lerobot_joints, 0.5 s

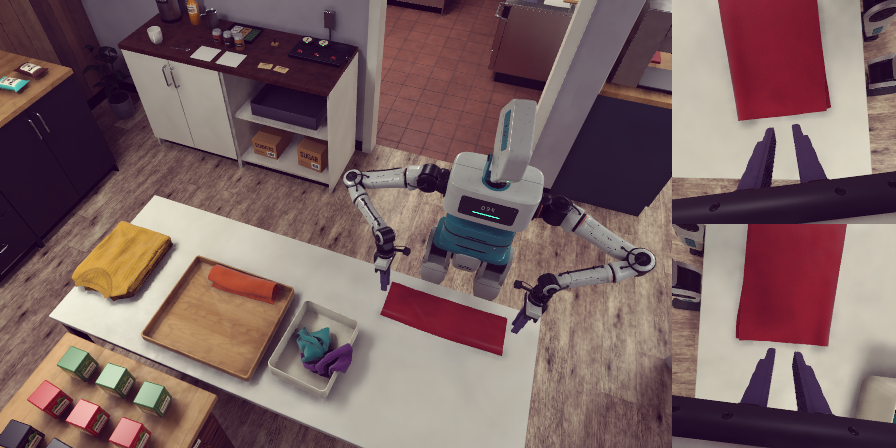R joints 8 73 -25 131 64 -75 -42, 358 -298 71, 21 14 -97, 98 -4 20, 26. L joints 83 69 -108 133 62 -62 -20, 361 232 68, 21 -14 -97, -98 -1 -21, 25. Torso joints 403. Base. Camera 1398 -112 1721, -59 -23 -77, -36 93 -1
{"right_j1.pos": 8.4, "right_j2.pos": 73.1, "right_j3.pos": -24.8, "right_j4.pos": 130.9, "right_j5.pos": 63.7, "right_j6.pos": -75.2, "right_j7.pos": -41.9, "right_grip.pos": 20, "left_j1.pos": 83.0, "left_j2.pos": 69.2, "left_j3.pos": -107.7, "left_j4.pos": 133.0, "left_j5.pos": 62.2, "left_j6.pos": -62.3, "left_j7.pos": -20.0, "left_grip.pos": 20, "t1.pos": 403.0, "forward.pos": 0.0, "left.pos": 0.0, "turn_left.pos": 0.0}

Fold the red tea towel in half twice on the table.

{"right_j1.pos": 8.1, "right_j2.pos": 73.6, "right_j3.pos": -24.7, "right_j4.pos": 130.9, "right_j5.pos": 63.9, "right_j6.pos": -74.8, "right_j7.pos": -41.9, "right_grip.pos": 20, "left_j1.pos": 83.0, "left_j2.pos": 69.1, "left_j3.pos": -107.7, "left_j4.pos": 132.9, "left_j5.pos": 62.2, "left_j6.pos": -62.4, "left_j7.pos": -19.9, "left_grip.pos": 20, "t1.pos": 403.0, "forward.pos": 0.0, "left.pos": 0.0, "turn_left.pos": -7.0}
